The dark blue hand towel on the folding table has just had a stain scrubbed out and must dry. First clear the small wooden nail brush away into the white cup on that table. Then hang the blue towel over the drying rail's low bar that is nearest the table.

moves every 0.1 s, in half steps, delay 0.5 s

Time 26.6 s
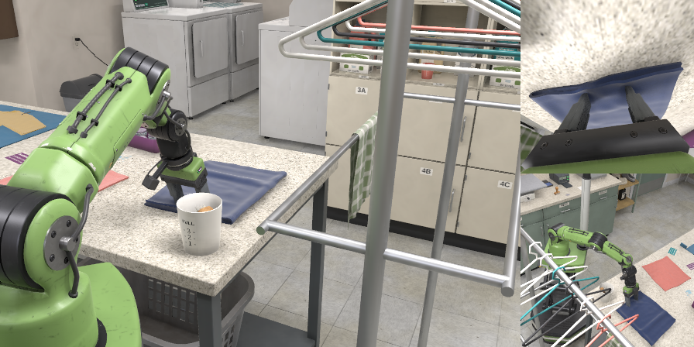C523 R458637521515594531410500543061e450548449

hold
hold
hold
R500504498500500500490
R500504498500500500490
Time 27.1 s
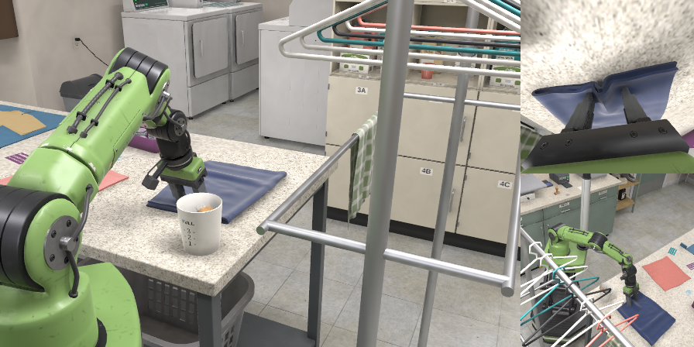C523 R458637521515594531410500543047e450548449

R498502498500500500490
R500502498500500500490
R500504498500500500495
hold
R500502496
hold
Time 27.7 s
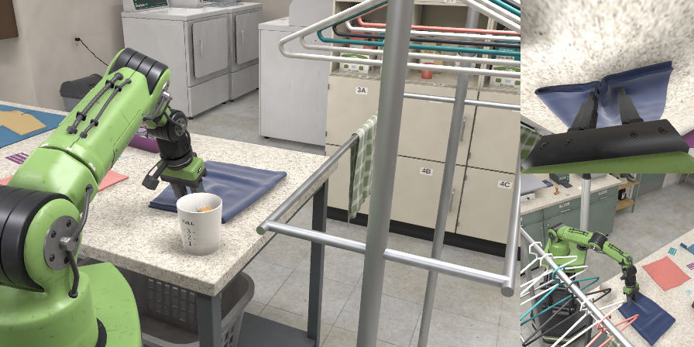C523 R458637521515594531410500543030e450548449

R500504498
hold
R500504498500500500490
R500504498500500500490
R498504496500500500493
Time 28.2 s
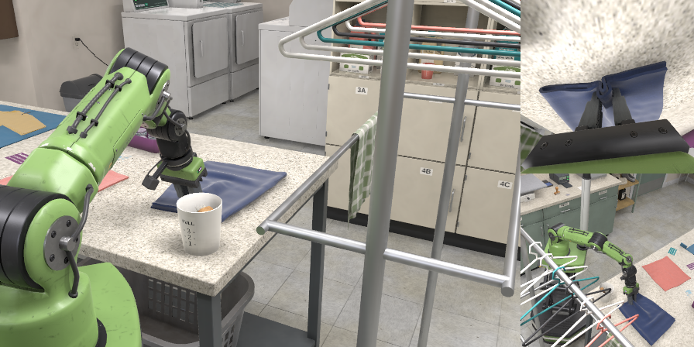C523 R458637521515594531410500543023e450548449

R498504496500500500493
R500504498498500500493
hold
R498504496500500500494
R498504496500500500494
R500504496500500500495
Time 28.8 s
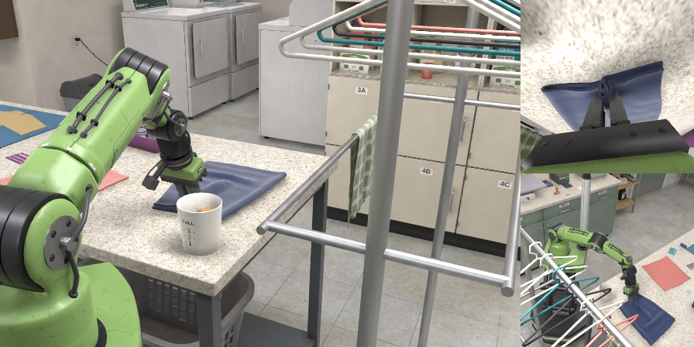C523 R458637521515594531410500543015e450548449

hold
hold
hold
hold
hold
hold
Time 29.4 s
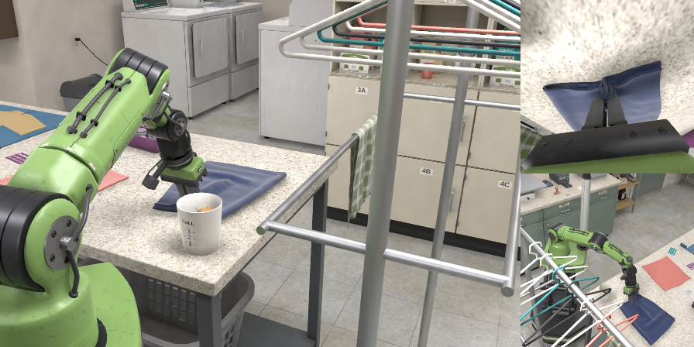C523 R458637521515594531410500543010e450548449

hold
R500492498500500500500
R500476500502500498500
R504450504506500496500
R504424506510500495500
R506404506512504493500
R508394506517508491500
R510388505519514489500
R512388501521518487500
R510386499521520485500
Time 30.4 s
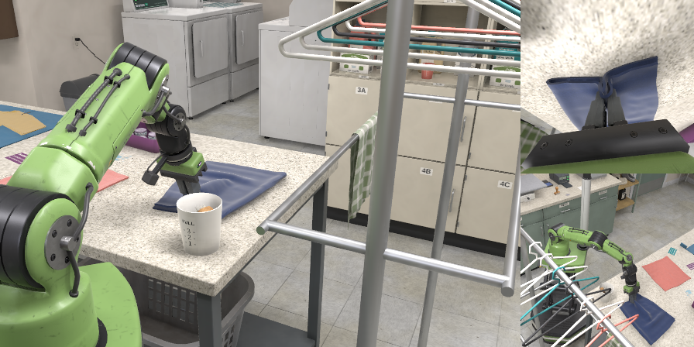C523 R459632522516593533410500543010e449545448

R510388497523522483500
R514390493523524483500
R519396487521528481500
R523404477519534477500
R528414468520538475500
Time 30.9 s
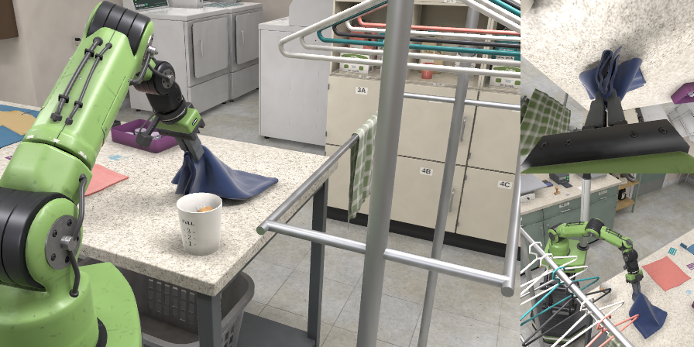C523 R461604524528585545414501551010e446529440

R535420460520544473500
R539428452518548471500
R539434446516552469500e430542528
R542440442514552469500e426554532
R544450439512552469500e436568538
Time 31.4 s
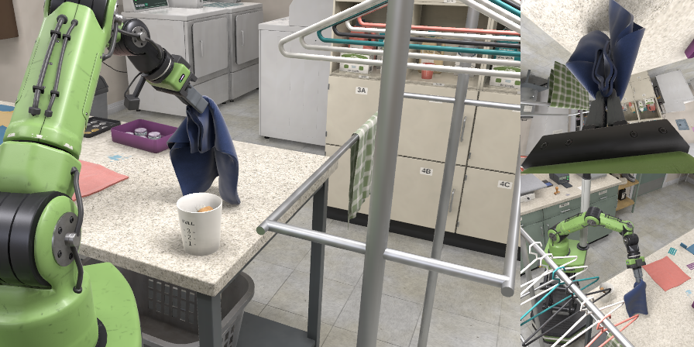C523 R467574521556566550432503573009e433519434

R550462433508552468500e451586545
R557478425504554470500e471600550
R559492421500554472500e493610552
R563500420498554474500e513614549
R563504420498552474500e528606540
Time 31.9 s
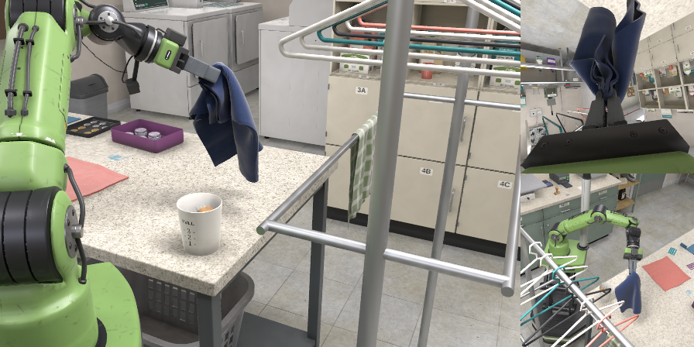C523 R476558509585544529466503594009e420525438

R565504422497546478500e533576524
R571502424499538482500e531540514
R579504427499526486500e532506506
R584504433499514490500e536478500
R590506441498506494500e540466496
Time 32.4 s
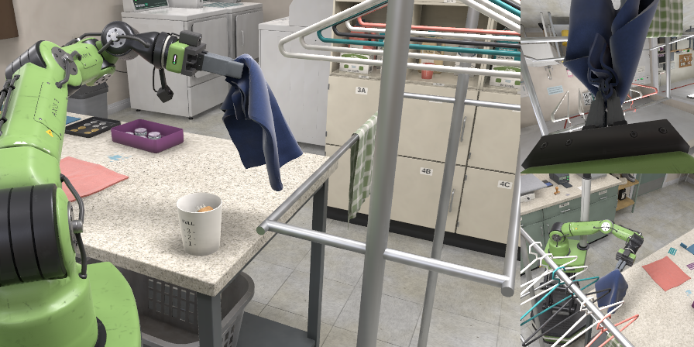C523 R493553488596517480520503598009e417554451

R592508446
R591508448
R591508448
R593510450
R591512453502500504500
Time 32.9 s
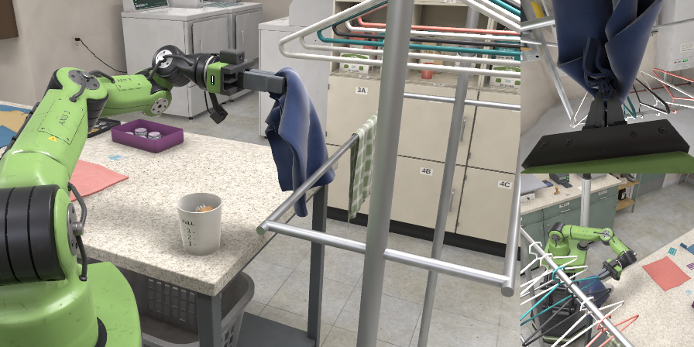C523 R514555470590504456544501590009e426553452

R575510460504500508500
R550510473505498510500
R511508491507498512500
R473508508509500517500
R436508528511500521500
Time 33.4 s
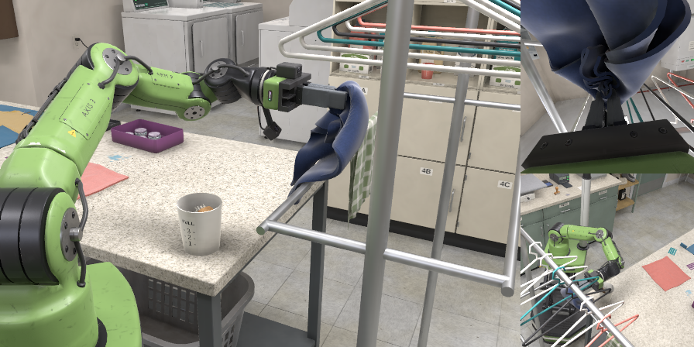C523 R537558457589503455545501589009e438547450

R413510539513502525500
R405514540512502527500
R405520540512502527500
R411526539512502527500
R418534535512502527500
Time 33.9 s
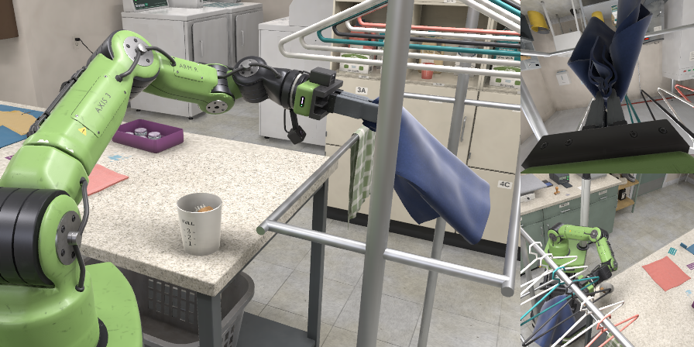C523 R546562453589515456544501590009e444541447

R426544530513502523500
R434554526511502519500
R447562521507502514500
R459568516503500510500
R471570508502500506500
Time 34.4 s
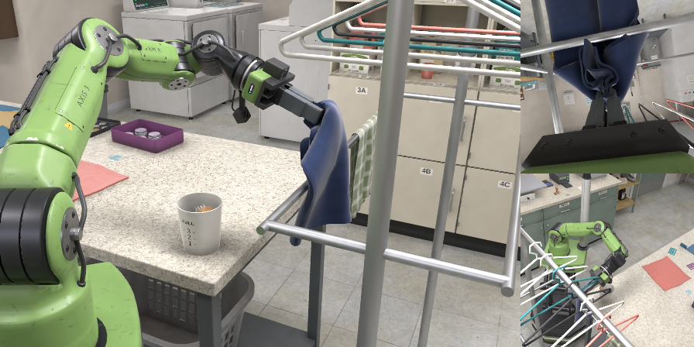C523 R522567465582540459544501590009e433537447

R480570505
R488562501
R494552498502500502500
R498536494
R500522494
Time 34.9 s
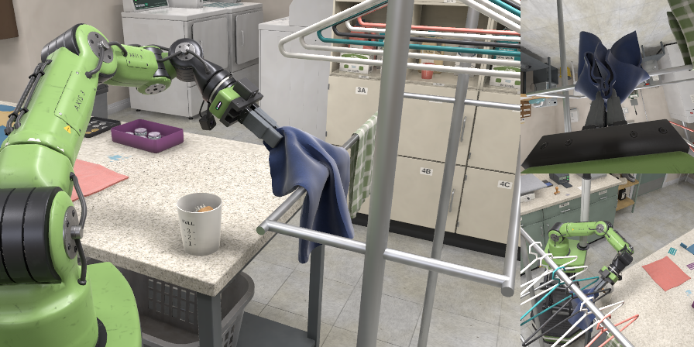C523 R505585473574556463544501590009e429540448

hold
hold
R498498498
hold
R500498496500502500500
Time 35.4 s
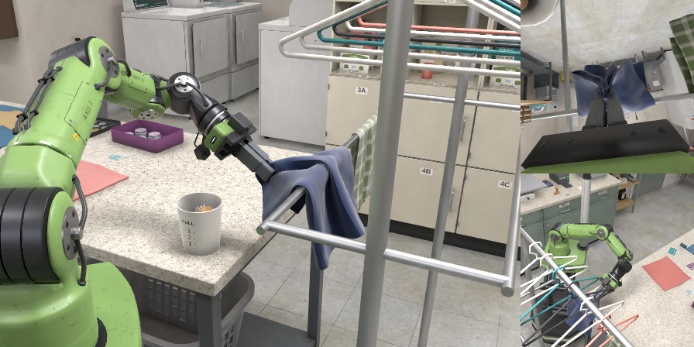C523 R504599474573557463544501590009e430544450

hold
R498496496
hold
R498496496500500500529
hold
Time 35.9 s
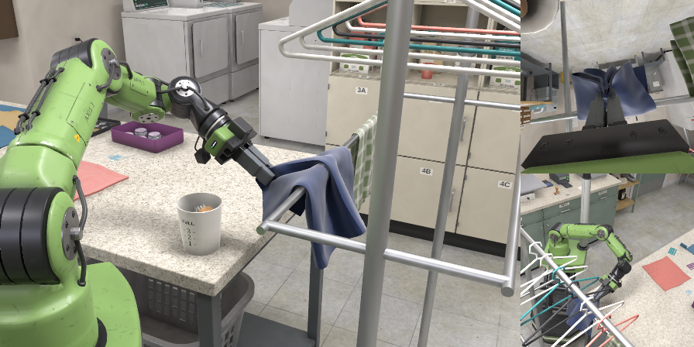C523 R504600474573557463544501590009e430544450

hold
hold
hold
hold
R498498498500500500505
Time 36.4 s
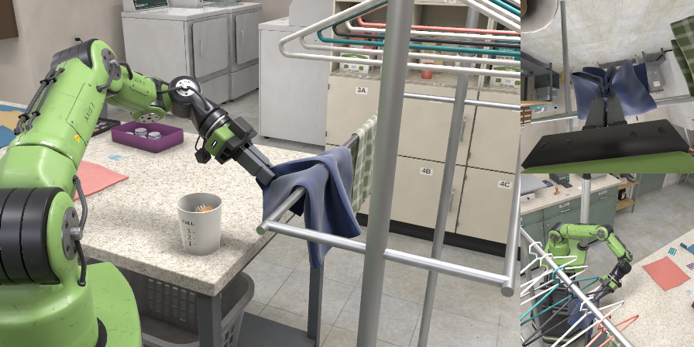C523 R504600474573557463544501590009e430544450

R494494500
R488486501502500500513
R478474507
R465462512500500498519
R455452517
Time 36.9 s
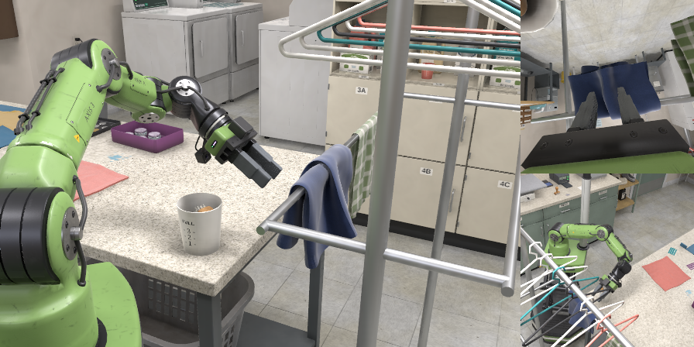C523 R504600474573557463545501590038e430545450

R447444521500502500518
R449446519502502500500
R453452517502500498506
R465462512
R476472507
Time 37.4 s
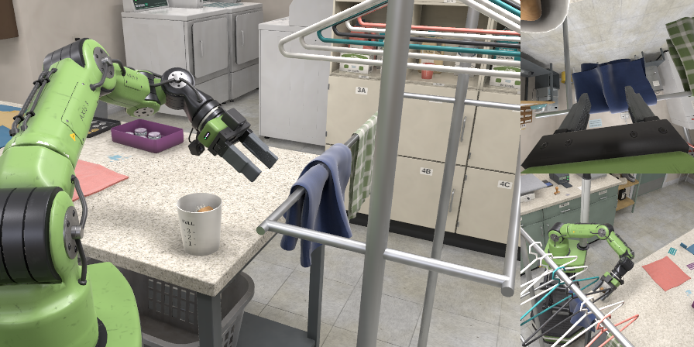C523 R498594476573557463544500590075e424546450

R488484501
R496494498
hold
hold
hold
